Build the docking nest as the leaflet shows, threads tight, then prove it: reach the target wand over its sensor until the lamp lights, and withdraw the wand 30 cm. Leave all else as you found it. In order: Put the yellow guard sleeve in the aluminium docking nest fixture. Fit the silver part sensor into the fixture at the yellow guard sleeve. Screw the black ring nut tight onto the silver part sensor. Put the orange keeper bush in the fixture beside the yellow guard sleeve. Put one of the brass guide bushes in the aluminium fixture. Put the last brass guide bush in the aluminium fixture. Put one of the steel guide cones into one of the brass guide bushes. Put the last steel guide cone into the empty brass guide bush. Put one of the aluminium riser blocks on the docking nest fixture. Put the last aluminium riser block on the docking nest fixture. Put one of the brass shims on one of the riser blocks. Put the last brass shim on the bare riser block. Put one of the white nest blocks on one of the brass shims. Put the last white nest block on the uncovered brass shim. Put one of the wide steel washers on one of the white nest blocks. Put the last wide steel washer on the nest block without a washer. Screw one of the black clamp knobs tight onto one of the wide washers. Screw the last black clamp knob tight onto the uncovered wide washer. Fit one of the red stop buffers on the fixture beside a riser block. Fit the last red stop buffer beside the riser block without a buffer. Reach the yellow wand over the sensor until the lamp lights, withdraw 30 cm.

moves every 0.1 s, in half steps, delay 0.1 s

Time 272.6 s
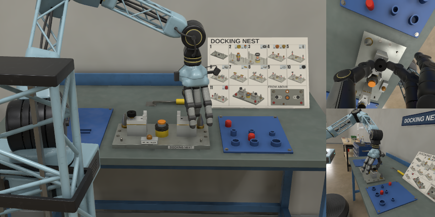C524 R528663612501600501518500402027t500473675i530595676m500524678r470595676e422549603

R499502499500594500500
R497502500500592500500t500512496m500484494e481550531
R499500499500566500500t500505499m500493498
Rt500499500m500500501
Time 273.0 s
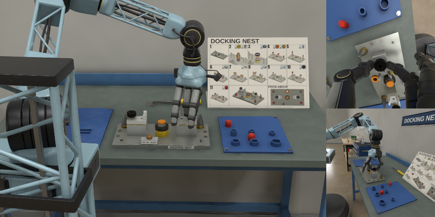C524 R528663612501600500452501412028t500473676i530595676m500524678r470595676e417560610

Rm500501500
Rt500499500
R500500500m500501500
Rt500498500m500502500
Rt500496500m500504500
hold
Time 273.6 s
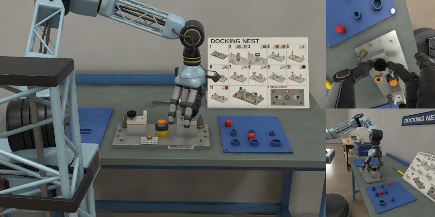C524 R528663612501600500450500413032t500470676i530595676m500526678r470595676e417560610

Ri500505497m500503500r500505497
R500500500500488500500t500500499i500517491r500517491
R500498500500454500500t500501500i500517491r500517490
R501498499500422500500i500516490r500516490e516460476
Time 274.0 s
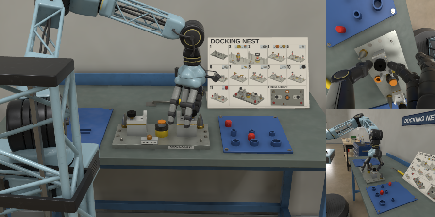C524 R528663612501600500453500412039t500467676i530600674m500529678r470601674e417560610

R501498499500408500500i500513491r500512491
R501498499500406500500i500511491r500512490e520456472
R500498500500406500500i500509492r500509493
R501498501500404500500
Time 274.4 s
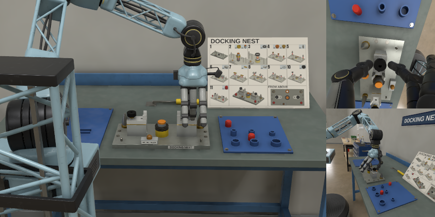C524 R528663612500600500509500400038t500468676i530619662m500529678r470619662e421551605

R501500501500402500500i500503497r500503498e526456464
R500500500500402500500
R500500500500402500500
R500498500500402500500e528458463
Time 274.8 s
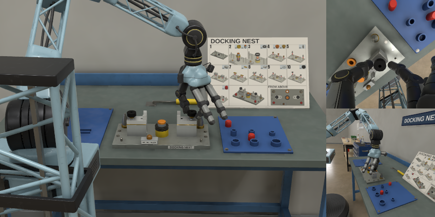C524 R528663612500600500570500429038t500468676i530624657m500529678r470625657e426542598

R503498500500400500500i500501500r500501499
R499498501500398500500
R500498500500398500500e532464458
R500498500500398500500r500502498
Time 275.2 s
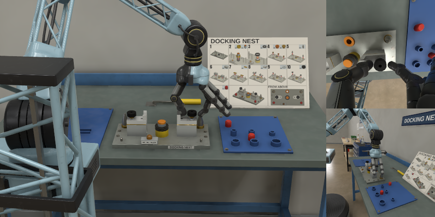C524 R529663612500600500600500492038t500468676i530625656m500529678r470623658e432534589

R499500501500398500500
R501500501500398500500e532472461
R500500500500398500500
R499500501500398500500
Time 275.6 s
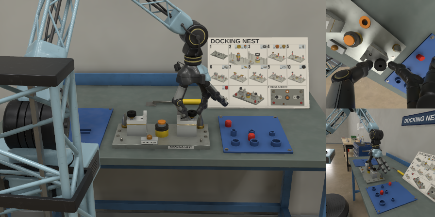C524 R529663612500600500580500560038t500468676i530625657m500529678r470623659e439527581

R500498500500398500500e530478463
R501498499500398500500
R499500501500398500500
R499500499500398500500
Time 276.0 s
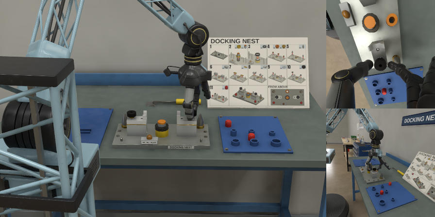C524 R529663612500600500512500599038t500468676i530625657m500529678r470623659e447522572

R499500499500398500500e528486469
R500500500500398500500
R500498500500398500500
R500498497500398500500
